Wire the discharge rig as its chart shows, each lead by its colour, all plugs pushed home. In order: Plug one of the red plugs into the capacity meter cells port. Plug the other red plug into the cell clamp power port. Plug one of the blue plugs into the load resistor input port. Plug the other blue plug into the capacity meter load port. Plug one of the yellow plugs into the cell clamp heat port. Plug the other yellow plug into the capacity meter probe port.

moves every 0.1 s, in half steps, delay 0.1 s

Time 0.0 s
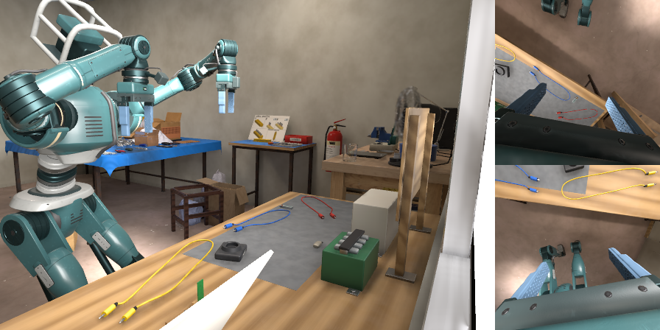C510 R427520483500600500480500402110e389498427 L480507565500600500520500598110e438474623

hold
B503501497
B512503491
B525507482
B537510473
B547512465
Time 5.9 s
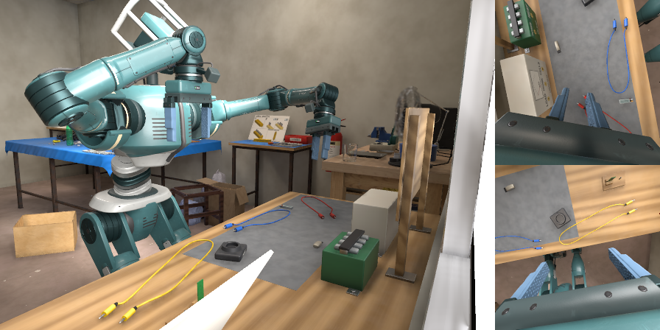C510 R466520455500600500448500414110e412498415 L557541524488594467443521579032e528494609

L516532510494468508500
L514532510492468509500e495510523
L514534512492468509500
L514532512492468509500
L514534512493468511500
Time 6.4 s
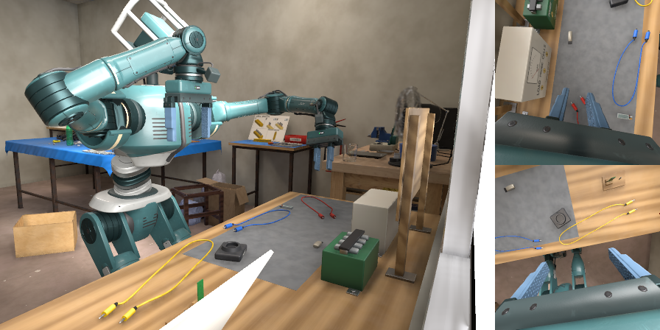C510 R466520455500600500448500414110e412498415 L561550527492590458420519557032e527498615

L516534510494468508500
L516536510494466508500
L516534512492466509500
L518534511492468509500
L518534511494468508500
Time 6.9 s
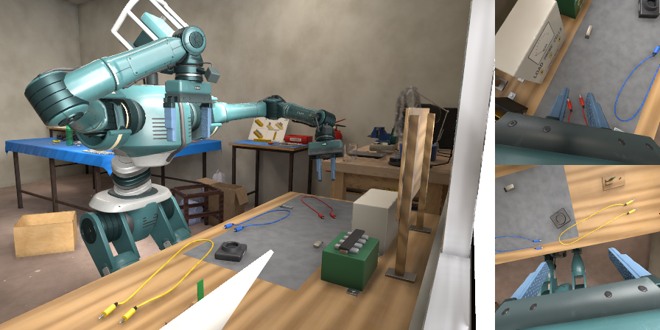C510 R466520455500600500448500414110e412498415 L566560530499587451405515528032e526502620

L516534510494468508500
L514534510492468509500
L514534512492468509500
L517534514494468508500
L517534514494468508500e497502505
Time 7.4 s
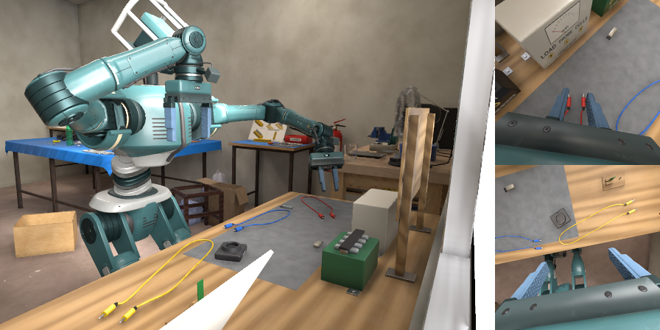C510 R466520455500600500448500414110e412498415 L570569533507584446400507498032e524506623

L514530510494472508500
L511522507495478506500
L508514504497486503500
L505508503499492503500
L503504501
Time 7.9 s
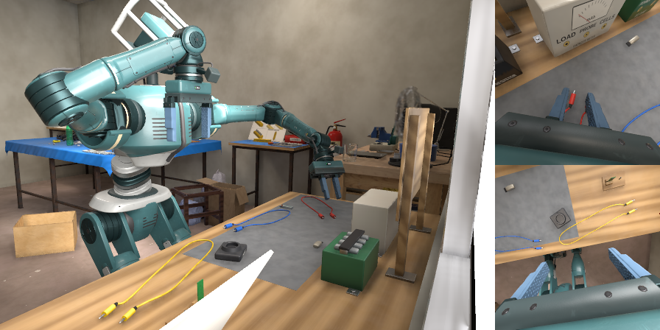C510 R466520455500600500448500414110e412498415 L573576536514582445403500475032e524507624

hold
hold
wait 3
L500502500
L501506502
L501508502
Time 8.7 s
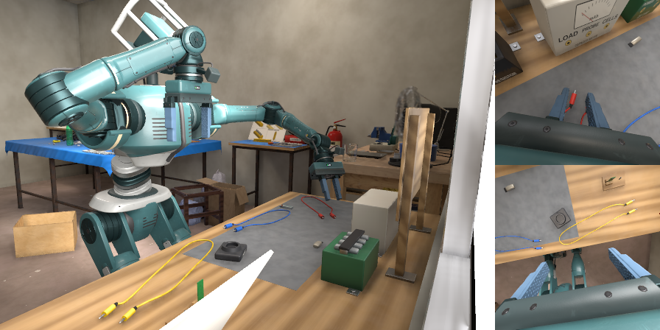C510 R466520455500600500448500414110e412498415 L574577536515582445403500474032e524507624

L500510500500502500500
L500512500
L500512500500502500500
L500512500
L502512499500502500500
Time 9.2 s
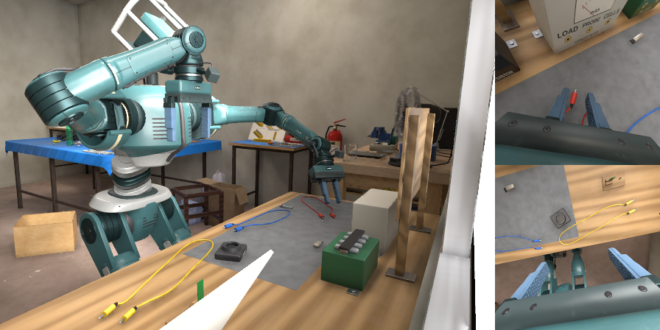C510 R466520455500600500448500414110e412498415 L574580536514582445403500475032e524509624

L502510499
L500510500500502500500
L500512500
L500512500500502500500
L500512500500502500500
